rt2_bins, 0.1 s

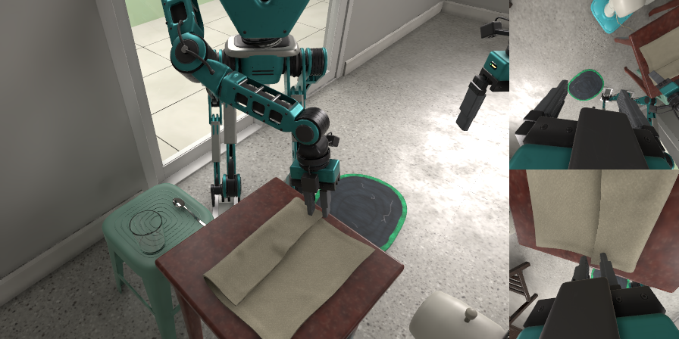R 492 100 531, 20 16 -97, -43 -87 -24, 24. L 506 384 775, 0 0 -100, 0 -100 0, 94. Camera 1019 -74 1146, -73 4 -68, 5 100 0

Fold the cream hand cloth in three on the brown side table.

0 130 128 138 127 127 130 83 128 128 128 128 128 128 0
